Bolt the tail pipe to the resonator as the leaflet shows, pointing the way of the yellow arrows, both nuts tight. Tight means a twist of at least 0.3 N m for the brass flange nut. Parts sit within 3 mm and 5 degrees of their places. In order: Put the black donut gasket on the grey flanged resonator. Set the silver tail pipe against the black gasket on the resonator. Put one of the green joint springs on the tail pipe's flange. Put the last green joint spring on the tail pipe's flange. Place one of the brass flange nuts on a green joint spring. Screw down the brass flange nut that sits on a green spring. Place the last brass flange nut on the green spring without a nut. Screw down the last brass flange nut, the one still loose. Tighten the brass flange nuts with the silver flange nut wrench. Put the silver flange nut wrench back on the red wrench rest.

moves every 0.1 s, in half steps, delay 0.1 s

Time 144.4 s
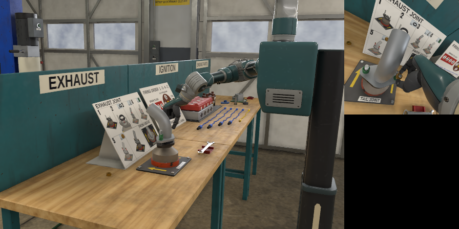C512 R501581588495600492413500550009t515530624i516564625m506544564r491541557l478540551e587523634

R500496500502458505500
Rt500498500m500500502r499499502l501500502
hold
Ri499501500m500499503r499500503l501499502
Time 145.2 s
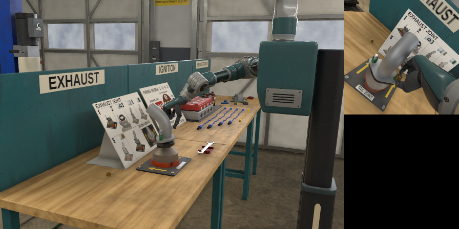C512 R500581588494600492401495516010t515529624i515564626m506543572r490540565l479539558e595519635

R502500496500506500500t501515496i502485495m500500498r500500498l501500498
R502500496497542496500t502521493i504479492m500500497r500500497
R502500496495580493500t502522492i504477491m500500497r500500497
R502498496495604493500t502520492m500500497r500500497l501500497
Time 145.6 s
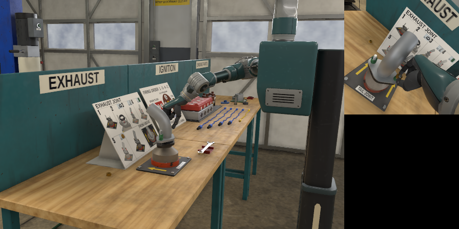C512 R500581588494599492402496520004t515533624i516561625m506544573r490541565l479539559e593520635

R502498496496608491500t503518493i502480492m500500497r500500497
R502500496494610490500t503516495i503483494m500500497r500500497e401524466
R502500496494602490500t503514496i502486495m500500497r500500497l500500498
R503498495498566495500t503512496i502488496m500500497l500500498
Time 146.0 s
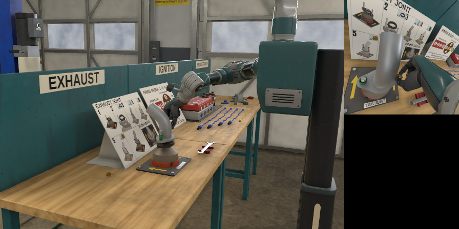C512 R500581588494599491446504584004t514533624i516560625m506544569r490540561l479539555e575526630

R503500495500528496500t503510497i501491497m500500497r500501497l500500498
Rt503508498i501493498m500500497l500501498
Rt503507498i501494498m500500497r500501498
Ri501493498m500501498r499501498
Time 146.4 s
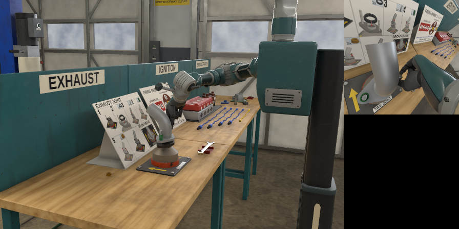C512 R500581588494599492473506596004t514533624i516560625m507544566r490541559l479539553e568528627

R502500496500498500500t501504499i501496499m500501500r500500499
R502498496500496500500t499500500i500499500m500500502r500500501l500499501
R502498496501474503500t500499500i500501500
R502500496504438505500t500498500i500501500
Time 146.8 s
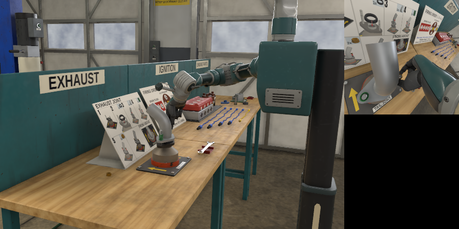C512 R501581588494600492472506596006t515532624i516561625m507545564r490541557l479540552e568528627

R503500499505408507500t500497500i500501500
R503500499507396508500t500497500i500502500
R502498496506392510500t500497500i500502500
R500498496506392510500i499502499
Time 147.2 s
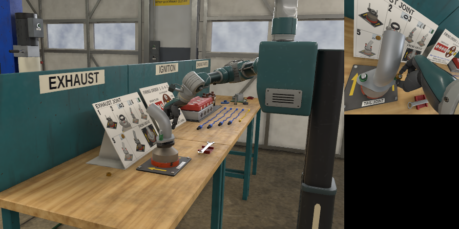C512 R501581588495600492426501567010t515530624i516564626m507544566r490541558l478539553e582524632

R499498497504416509500
R500496500501456507500
Rm500500502r500500502l501500502
R501498498499498502500m500501504r500499504l501499502
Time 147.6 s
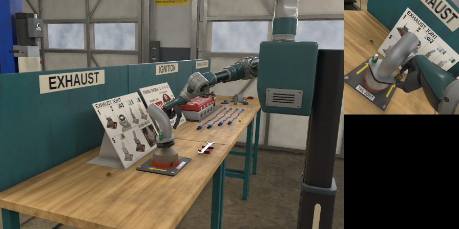C512 R501581588494600492402495517012t515528624i515566625m507544566r490541558l478539553e594520635

Rl500500505
R501500498t500503500i500499500m499499507r500499506l500500505
Rt500505500i500497500
R502500496501500498500
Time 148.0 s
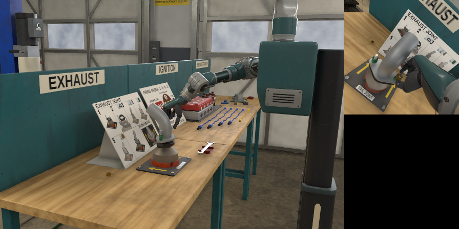C512 R501581588493599492401495516012t515528624i515566625m507545570r490540563l479539557e595520635

hold
Ri500497500
hold
R501500498500506500500i500501500
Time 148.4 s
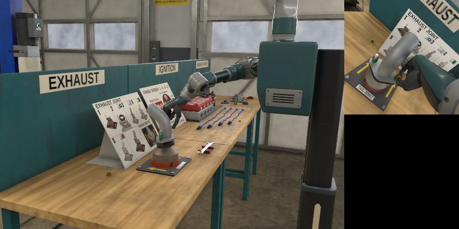C512 R501581588494600492401496516006t515532624i515563625m506543574r490540566l479539559e595520635

R502500496497540496500t502515495i502487495m500500499r500500499l500500499
R500500496495578493500t504529488i505474489m500500497r500500497l500500497e443518488
R498500495495600493500t504534484i506468484l501500497
R500498496495606493500t505532484i507468484m500500497r500500497
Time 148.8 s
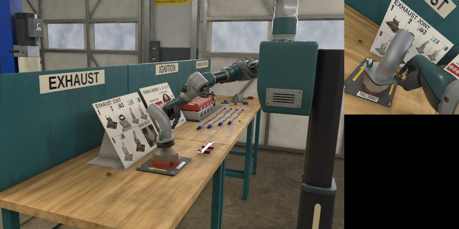C512 R501581588495599491413500549002t514535623i516561624m506543572r490540564l479539558e590522635

R502498496495606493500i506470485m500500497r500500497l501501498
R501500498496600491500t506530486i505472487m500500497l501500498
R501498498499564493500t506528488i505475489m500500497r500500497l500500498
R502498496500528496500t506525489i504478490m500500497r500500497l500500498
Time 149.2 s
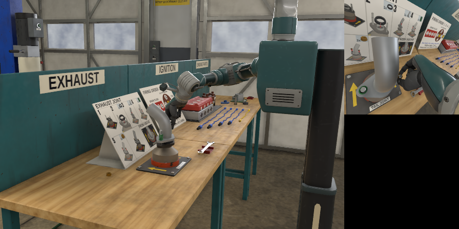C512 R501581588493599492464506593002t513535624i516560624m506543569r491540561l479540555e572527628

Rt507522491i503481492m500500497l500500498
Rt506519493i503484494m500500497r499501498l500501498
Rt505517494i502486495m500500497r499501498l500501498
R499500497500498500500t502509497i501493498m500500499r500500499l500500499
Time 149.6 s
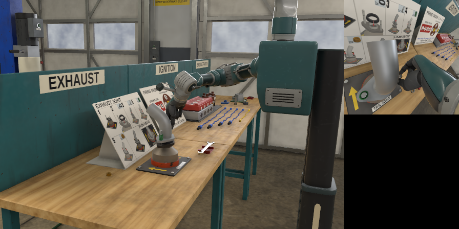C512 R501581588494600492470506595003t515535624i516561624m506543565r490540558l479540553e569528627

Rt499500500i500499500m500500502r501499501l500499501
R501500498501476503500t499499500i500501500m500500502
R501500498503438506500t499499500i500501500r500500501
R503500499505408507500t500499500i500502500
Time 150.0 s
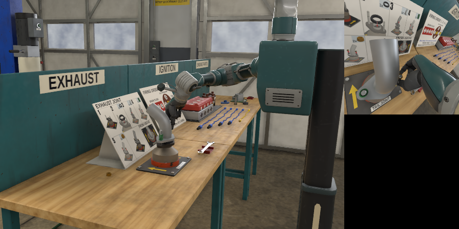C512 R500581588494599492459505591006t514532624i516562625m506543566r491539559l479539553e570528627

R504500497507398508500t500498500i500502500
R501498498506396510500i500502500
R500498496506396510500t500499499e585468520
R499496497504418509500
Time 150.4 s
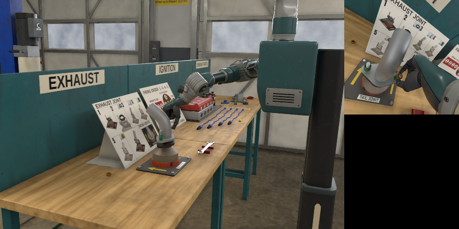C512 R501581588495600492410498543009t514530624i516565625m506543566r491540559l479539553e587523634

R501496498502456505500t500497500m500500502r500500503l500500502
Rt501497501m500498504r500500504
Ri499500501m500498504l500501504
Ri499501501m500499504l500500503
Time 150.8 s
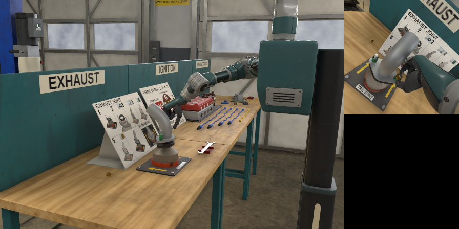C512 R501581588494600492401495516011t514528624i516565625m506542569r491540562l478539555e595519635

Rt500503500i499500501m500502505r499501504l501500504
R502500496t500506500i500495500
Rt502513497i502487497m500502502r500501502l500500501
Rt500502500i500496500m500501501r500500501l500500501
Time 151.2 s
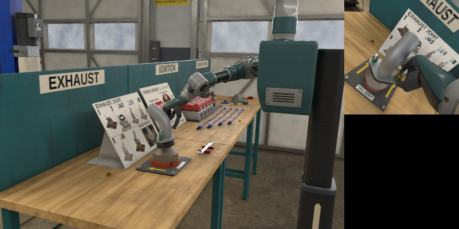C512 R501581588494599492401495516008t515531624i515564626m506543574r490540565l479539559e595519635

R500498496500508500500t501505498i501493498
R503500495497542496500t500505499i501492498m500500498r500500498l500500498
R503500495495580493500t501508498i502491497m500500497r500500497
R502500496494604490500t501508498i501490497e415524480
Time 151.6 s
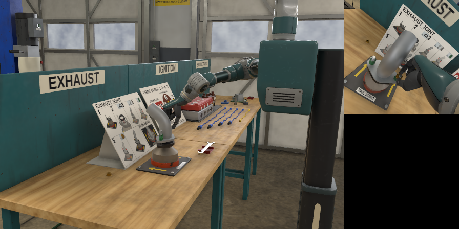C512 R501581588494599492406497534005t514533624i516562626m506544573r490540565l478539559e593520635

R502500496494610490500t502509498i501489497m500500497r500500497l501501498
R502500496496612491500t503510497i501488496m500500497r500500497l501501498
R502500496496604491500t503512496i502487496m500500497l501501498e407520462
R502500496497568492500t503513496m500500497r500500497l500500498
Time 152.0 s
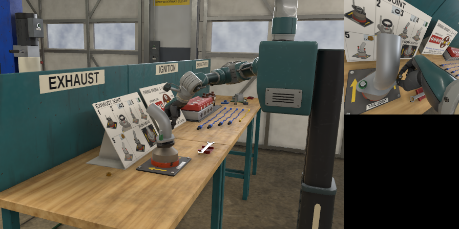C512 R500581588493599491455505589004t514533624i516561625m506544569r490540561l479540556e575526630

R502498496500530496500t503511497i502489497m500500497l500500498
Rt504510497i502490497m500500497r500501497l500500498
Ri501491497m500500497l500501498
R502500496t503508498i500493498m500500497l500501498
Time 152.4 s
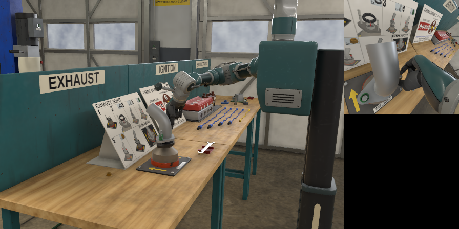C512 R501581588494600492475506597005t514533624i516560625m507544566r490541558l479541553e567527626

R502500496500498500500t501504499i500496499m500500499l500500499
R502500496500496500500t499500500i501500500m500500502r500499501l500499501
R502500496501474503500t500499500i501501500m500500502
R502500496504436505500t500498500i500501500
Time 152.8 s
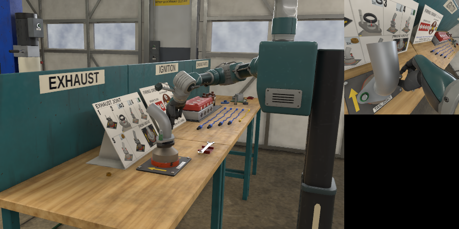C512 R500581588494600492472506596006t514532624i516562626m507544565r490541558l478540553e568527627

R502498496505406507500t500498500i500502500
R504498497507394508500t500497500i500502500
R504498497506392510500t500497500i500503500
R502498496506390510500
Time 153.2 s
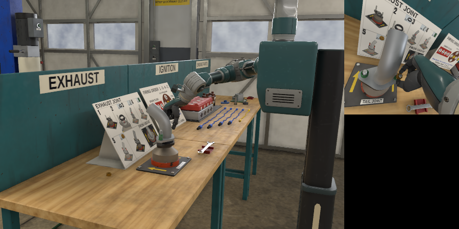C512 R501581588495600493421500561010t514530624i516565626m507544566r490540559l478540553e581523632

R501498498504414509500i500501499
R498496499501454507500
Ri499500500m500499504r500500503l500500502
R500498496t501499500m500500506r500500504
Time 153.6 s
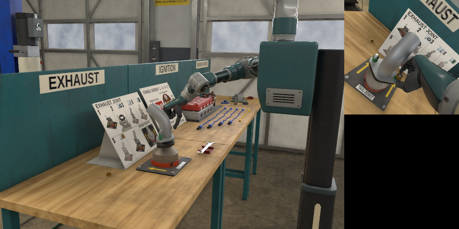C512 R501581588494599492401495516012t514528624i516566625m507544566r490540559l478540553e594519635

Rm500500506r500499503
Rt501503500i500498500m499500505r500500505l501499505
R501500498t501505500i500495500
R499500497i500495500
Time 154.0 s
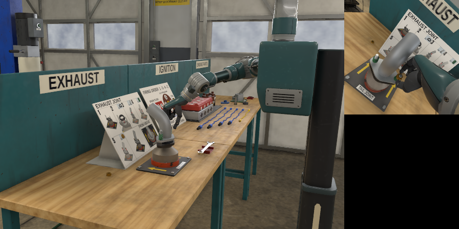C512 R501581588494599492401495516012t515528624i515566626m507544572r491539563l478540556e595519636

R499500497t500504499i500495499
Rt502517494i503482493m500500498r500501498l500500498
Rt502523491i504477490m500500497r500500497
R502498496501506498500t502524491i504477490l501500497
R502498496498542495500t503528488i505473487m500500497r500500497l501501497e472502497
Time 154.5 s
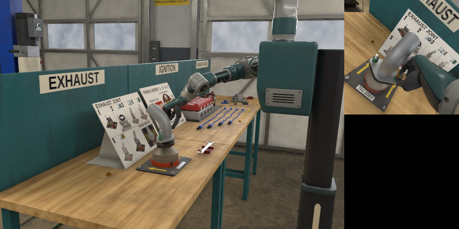C512 R500581588494599491402495517003t515534623i516560625m506543572r491540564l479539558e595519635

R502498496495580493500t504528488m500500497r500500497
R501498498495602493500t505526489i505474488m500500497l500500498
R501498498495600493500t505524490i504476490m500500497r499500497l500500498
R503498499498566495500t505522492i504479492m500500497l500500498
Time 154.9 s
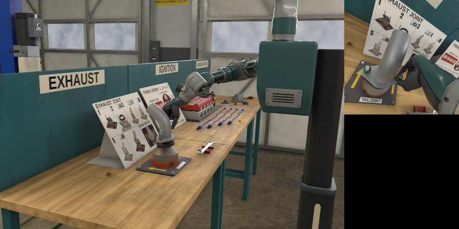C512 R500581588493599491424501565003t513534624i516560624m506544569r491540561l479540555e585522634

R504498497500528496500t505519493i503482493m500500497r500501497l500501498
R502498496501506498500t506517494i500485494m500500497l500501498
Rt506514495i499488495m500500497r500501498
Rt506512496i499490496m500501498r499501499l500501498
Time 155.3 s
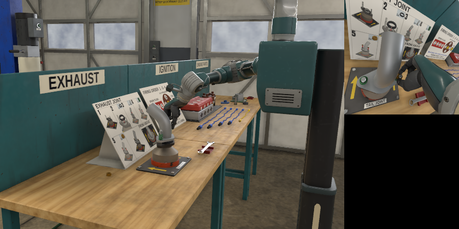C512 R500581588493599492439502579003t513534624i518560625m506544565r490541558l479541552e577524631

Rt503506498i500495498m500501500r500501500l500500499
Rt498500500i501499500m500500502r500500501l500500501
Rt498499500i501500500
Rt498499500i501501500
Rt500498500i501501500
